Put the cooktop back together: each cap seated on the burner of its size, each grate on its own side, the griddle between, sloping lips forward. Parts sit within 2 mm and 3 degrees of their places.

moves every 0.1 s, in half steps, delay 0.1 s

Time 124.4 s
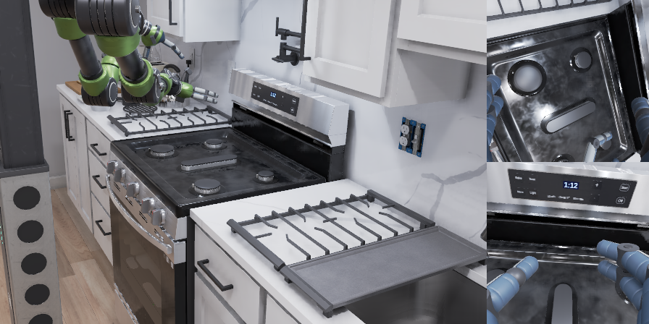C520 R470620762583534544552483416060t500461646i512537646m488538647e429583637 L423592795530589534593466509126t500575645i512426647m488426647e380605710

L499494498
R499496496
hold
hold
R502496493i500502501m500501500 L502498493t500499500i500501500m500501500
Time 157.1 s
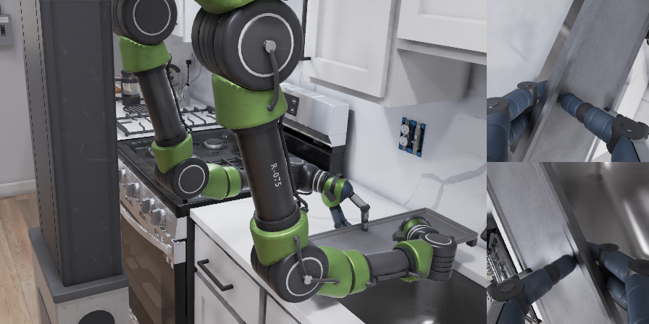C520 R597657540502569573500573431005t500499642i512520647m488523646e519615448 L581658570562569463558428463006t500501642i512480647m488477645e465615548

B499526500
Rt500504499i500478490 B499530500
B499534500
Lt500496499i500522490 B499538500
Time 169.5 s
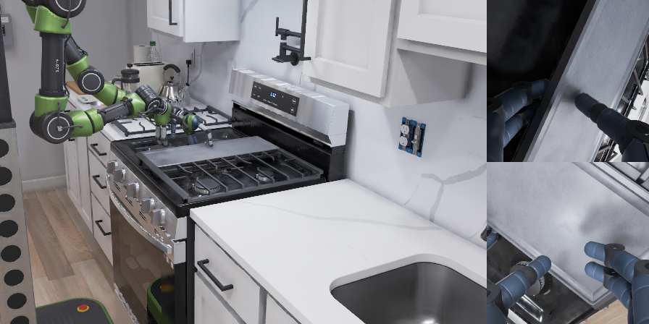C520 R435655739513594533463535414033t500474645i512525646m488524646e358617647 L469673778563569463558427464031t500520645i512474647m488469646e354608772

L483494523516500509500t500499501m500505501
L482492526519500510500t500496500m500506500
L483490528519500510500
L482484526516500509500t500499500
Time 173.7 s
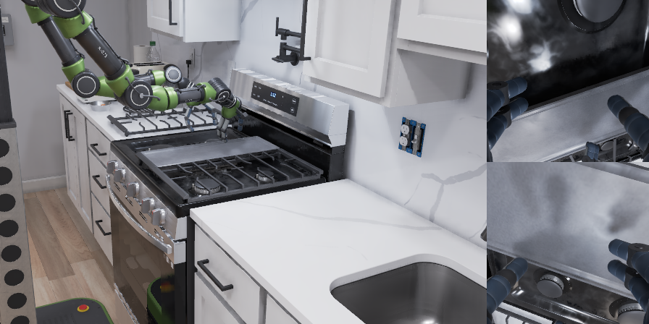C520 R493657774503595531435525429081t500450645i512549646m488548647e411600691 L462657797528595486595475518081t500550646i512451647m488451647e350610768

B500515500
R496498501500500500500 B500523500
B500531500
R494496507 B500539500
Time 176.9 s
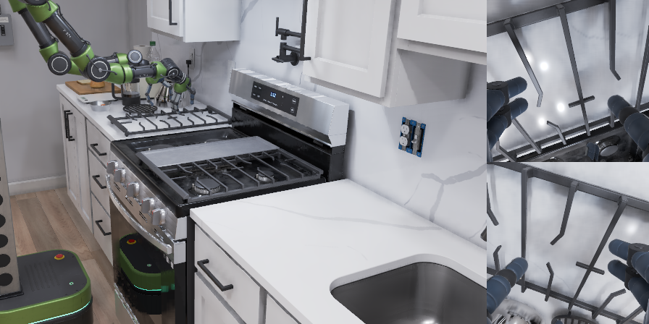C520 R435657879503595531434525429081t500450645i512549646m488548647e353600796 L405657902528595486595475517081t500550646i512451647m488451647e292610874

R495556491 L496556495
R495560493 L498560494
R496558495 L497558497
R497554497 L497556499
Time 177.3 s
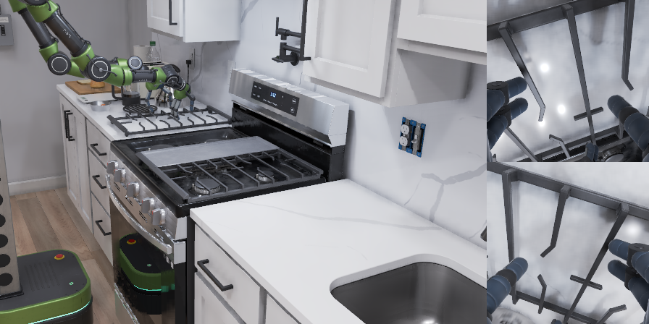C520 R434666878503595531434525429082t500450645i512549646m488548647e353600796 L404666901527595485595475517081t500550646i512451647m488451647e292610874

R497554497 L497552499
R497564497 L500552500
R497562497i500501504 L505536502i500501500
R497558497i500501506
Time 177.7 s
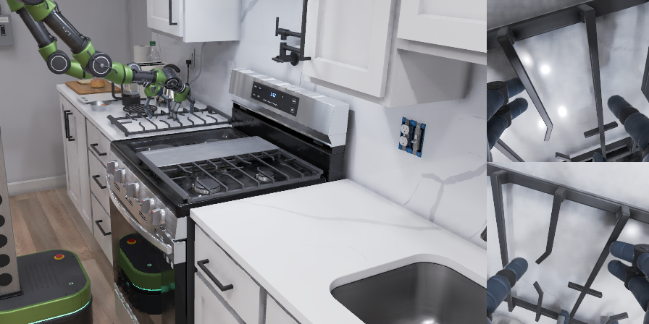C520 R434668878503596529433523429081t500450645i512548641m488548647e356597799 L403673901528595486595475517082t500550646i512450647m488451647e293609874

Ri500499507
Ri500498502
Ri500497501 L497502497
Ri500495501 L494502496501502497500i500505501
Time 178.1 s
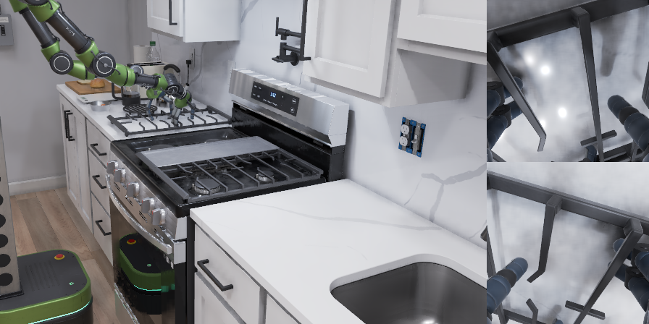C520 R435675878502596529433523429084t500450645i512553647m488548647e357596800 L405675902527595486596476517083t500550646i512448646m488451647e294609875

Ri500495500
Ri500496500 L499502498i500503501
R497502499502500499500
Ri500496501 Li500503501
hold
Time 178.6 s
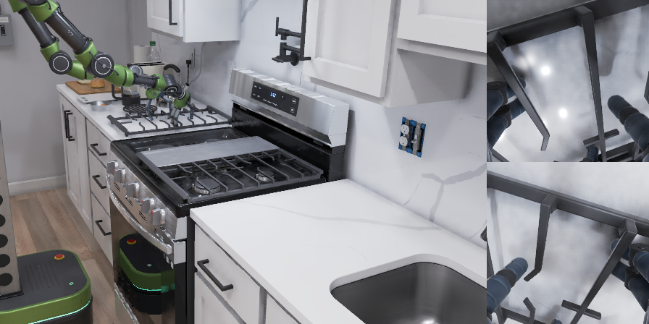C520 R434675878503595530434524429082t500450645i512550646m488548647e357597799 L404675901527595486596475516082t500550646i512450647m488451647e294609875

Li500504500
Rt500509500i500490500m500492500 Lt500492500i500509500m500508500
Rt500513500i500487500m500488500 Lt500489500i500512500m500512500
Rt500512500m500488500 Lt500489500i500512500m500512500
Rt500512500i500488500m500488500 Lt500488500i500512500m500512500
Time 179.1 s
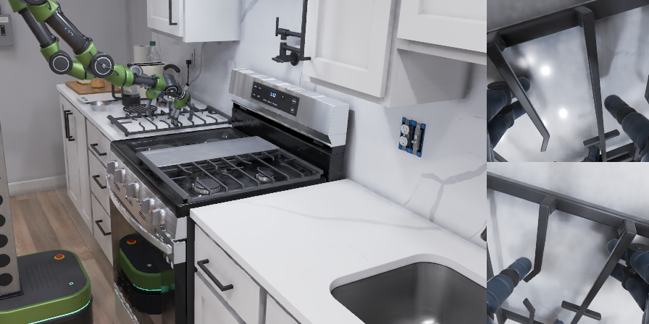C520 R434676878503595530434524429070t500456645i512544646m488543647e356597799 L404675901527595486596475516070t500544646i512456647m488457647e294609875

Rt500498500i500488500m500488500 Lt500501500i500512500m500512500
Ri500488500m500489500 Lt500499500i500508500m500507500
Rt500506499i500498500m500498499 Lt500490498i500505499m500504499
Rt500520496i500495499m500495498 Lt500478495i500509498m500509497
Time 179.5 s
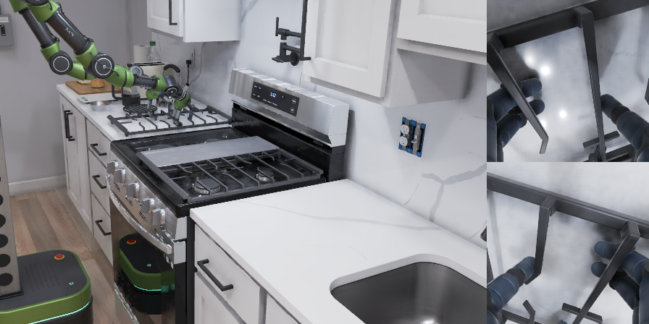C520 R434676878503595530434524429055t500459646i512533647m488529647e356598798 L404676901527595486595475517055t500540646i512467647m488470647e293610874

Rt500530493i500490498m500490497 Lt500470492i500514497m500514496
Rt500528492i500485496m500486496 Lt500473492i500515496
Rt500527493i500480496m500483496 Lt500473492i500519496m500516496
Lt500474493i500519496m500515496
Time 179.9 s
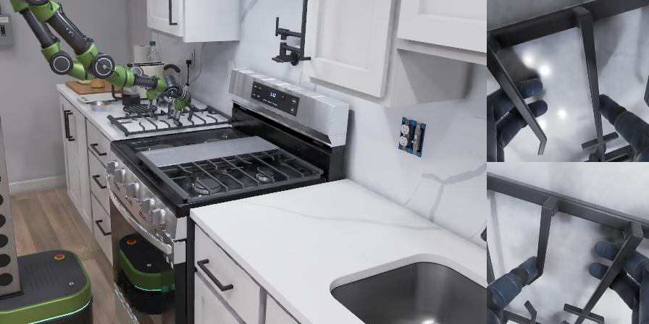C520 R435676878503595531433525430048t500466645i512534646m488528645e356597798 L405676902527595486595475517048t500535645i512467646m488473645e293609874

Rt500526493m500485497 Li500518497
Rm500487497 Lm500513497
hold
hold
R493472498 L494474496
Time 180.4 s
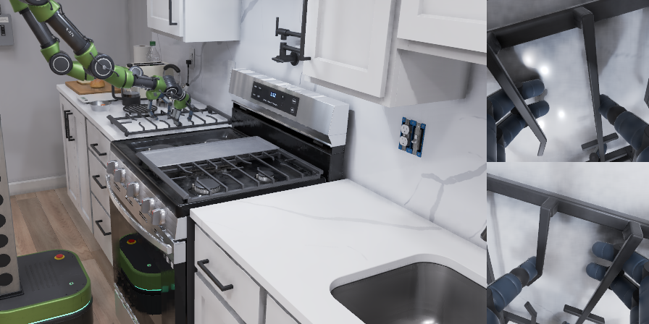C520 R435676878503595531433525430046t500466645i512532645m488525645e356598798 L405676902528595486595475518046t500535645i512469645m488474645e293610874

R489454493 L489456493
R473444485 L473444485
R454438475 L456438474
R434438461 L433436463
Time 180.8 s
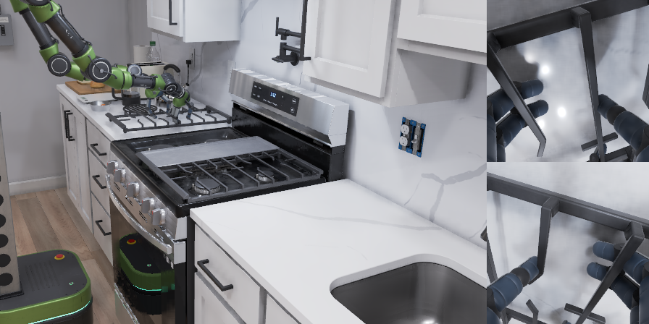C520 R433673877503595530433525430046t500466645i512533645m488526645e352601796 L403673901527595486595475518047t500535645i512468645m488473646e290611873

R423448454 L422446459
R429458458 L428456461
R442472466 L441468469
R464480479 L463478482
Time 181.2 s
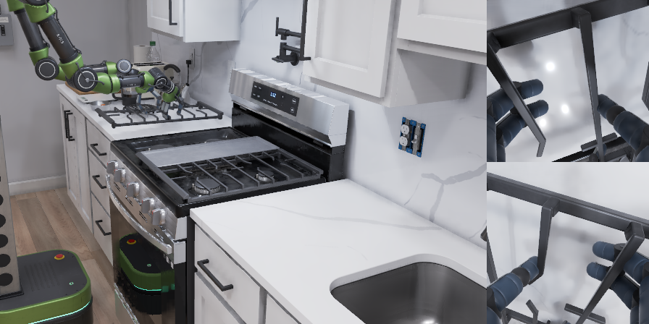C520 R422667871503595530433525430046t500466645i512533645m488526645e341609788 L392667894528595486595475518047t500534645i512467645m488473646e279615868

hold
hold
hold
L495484498
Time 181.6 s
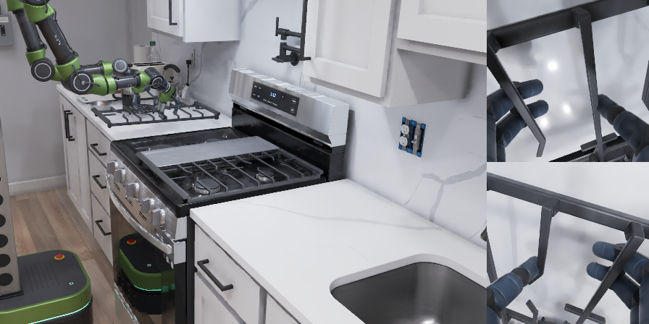C520 R419666869503595530433524430046t500466645i512533645m488526645e337611785 L389667893527595486595475518047t500534645i512467645m488473646e275616866

hold
B500497500
B499490500
R498488494 B499479501
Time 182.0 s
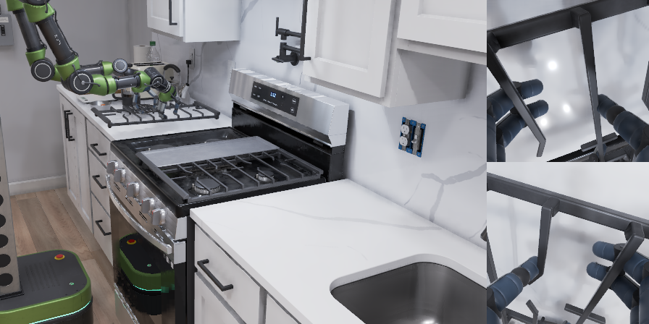C520 R419666869503595530433525430046t500466645i512533645m488526645e337611785 L389666893528595486595475518047t500534645i512467645m488473646e275616866

B498468501
B498458501
B497450501
B497443501
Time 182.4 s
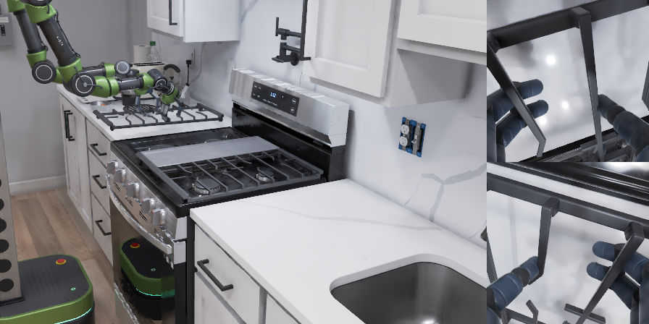C520 R425666857503595530433524430046t500466645i512533645m488526645e343611774 L395666880528595486595475518047t500534645i512467645m488473646e280616855

B497438502
B497436502
B497435502
B497436502
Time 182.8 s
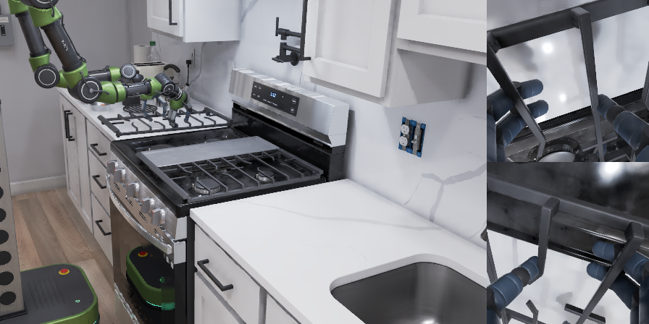C520 R437666833503595530433525430046t500466645i512533645m488526645e354611751 L406666856528595486595475519047t500534645i512467645m488473646e291616832

B497439502
B497444501
B497451501
B497460501
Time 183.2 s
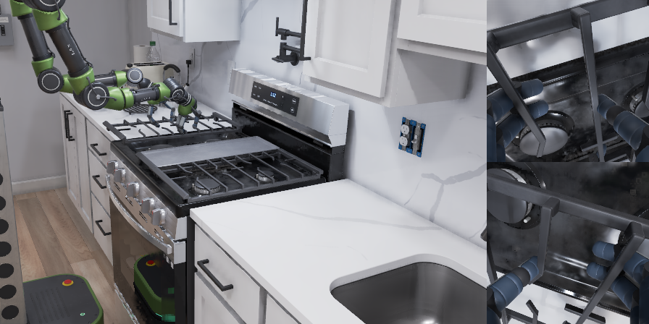C520 R448666811503595531434525429046t500466645i512533645m488526645e365611728 L418666834528595486595475519047t500534645i512467645m488473646e302616809

B498470501
B499480501
hold
hold
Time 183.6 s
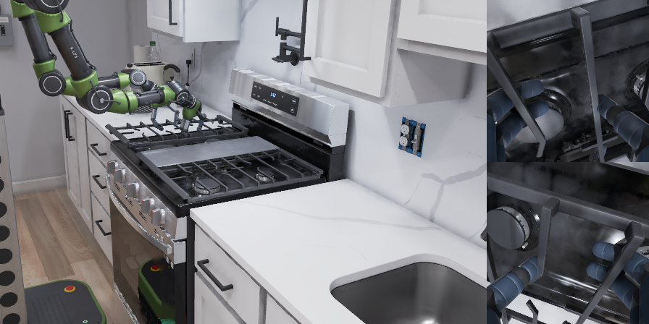C520 R453666800503595531434525429046t500466645i512533645m488526645e371611716 L422666824528595487595475519047t500534645i512467645m488473646e308616796

hold
hold
hold
hold
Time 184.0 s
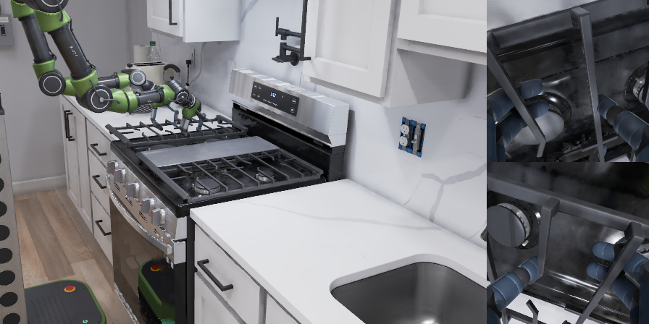C520 R452666802503595530434524429046t500466645i512533645m488526645e372611716 L421666825528595486595475520047t500534645i512467645m488473646e308616796

hold
hold
hold
hold
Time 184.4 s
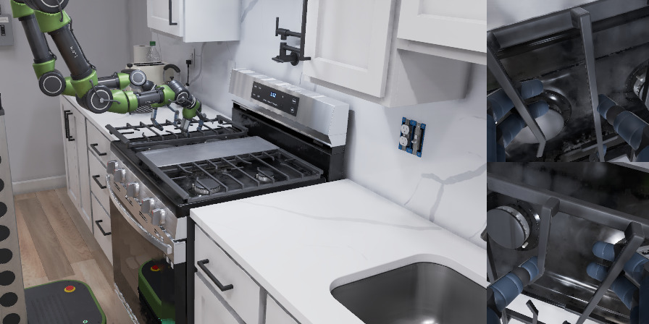C520 R452666801503595531434525429046t500466645i512533645m488526645e372611716 L422666824528595486595475519047t500534645i512467645m488473646e308616796

R518490497502500499500 L517488500502500499500
R539494496506500498500 L538492499506500498500
R551504494 L550500496506502498500
R544512492506500498500 L544508496
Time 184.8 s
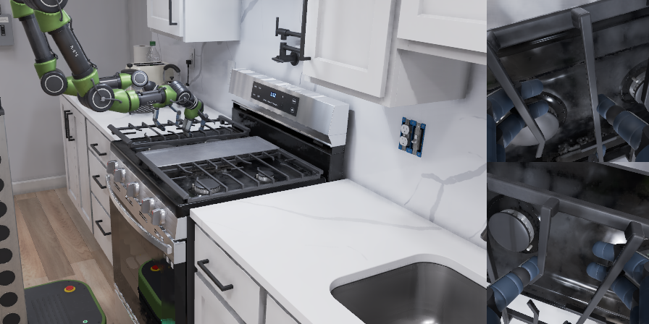C520 R456667802503595531433526430046t500467645i512532645m488526645e373610717 L425667825528595488595474520046t500534645i512467645m488473646e310616797

R528520489 L526516495
R511520489 L511518494
R499510492 L498508494501502497500
R495498493
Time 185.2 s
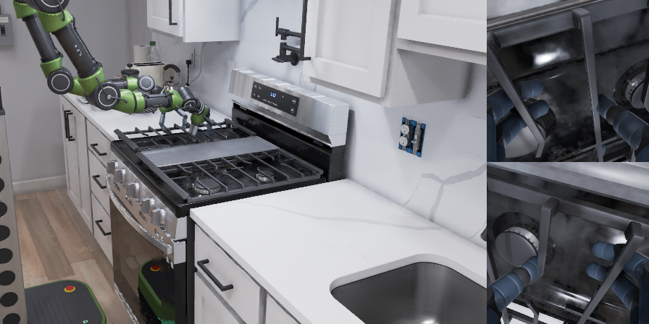C520 R461672801504594533433527431046t500467645i512533645m488526645e377608718 L431672824528595489595474519046t500534645i512467645m488473646e316614798

L492488497
hold
hold
hold
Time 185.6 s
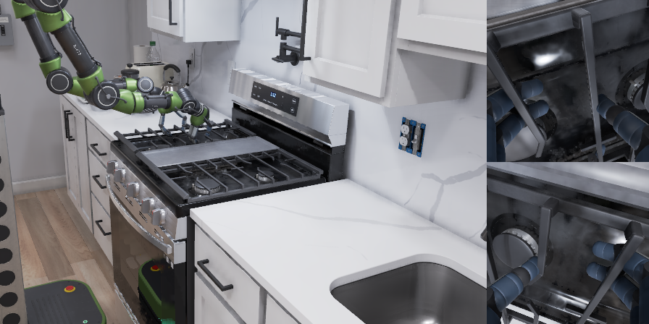C520 R461673800504594533433527431046t500467645i512533645m488526645e378608718 L431673824529595489594473519046t500534645i512467645m488473646e316614798

hold
hold
R497488493 L496488495
R498492490501498497500 L497492493502502499500
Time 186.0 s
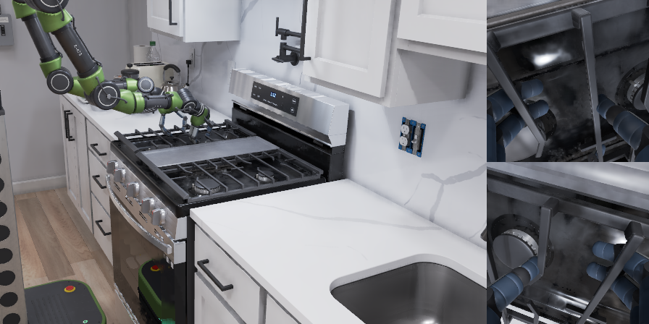C520 R461673800504594533433527431046t500467645i512533645m488526645e378608718 L431673824529595489594473519046t500534645i512467645m488473646e316614798

R500498489 L498496490
R499500492 L497498493
R498498494
L495490498
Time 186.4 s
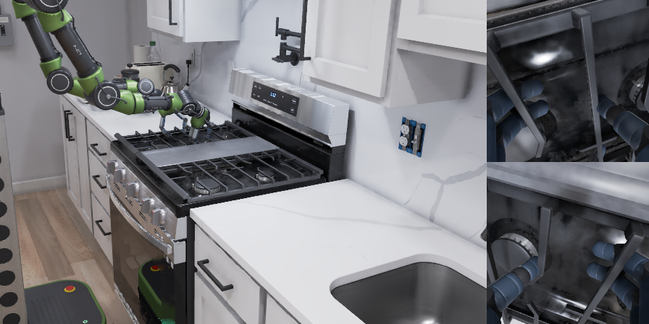C520 R462674800505594533433528431045t500467645i512533645m488526645e378608718 L431674823529595490594473519046t500534645i512467645m488473646e316614798

hold
hold
R497504497t500519494i500486498m500490498 L497504497t500481495i500515498m500511497
Rt500507499i500495500m500497500 Lt500493499i500505500m500504500
R497506497t500499500i500501500m500501500 L497506497t500501500i500499500m500499500
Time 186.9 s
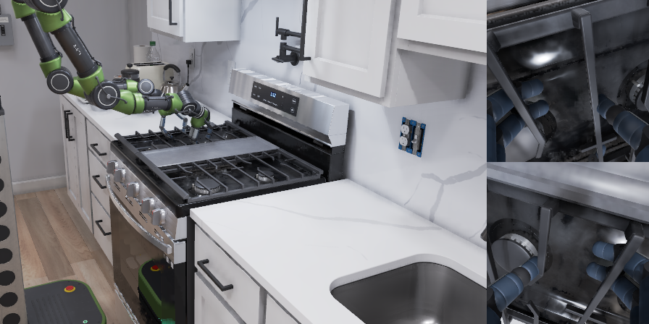C520 R462675800505594533433528431045t500467645i512532645m488526645e378608718 L432674823529595490594473519046t500534645i512467645m488474645e316614798

Rt500498500i500502500m500502500 Lt500502500i500498500m500497500
Rt500497500i500503500m500503500 L497506499t500503500i500497500m500496500
Rt500497500i500503500m500504500 Lt500503500i500496500m500495500
Rt500488500i500512501m500516501 Lt500512500i500487501m500484501
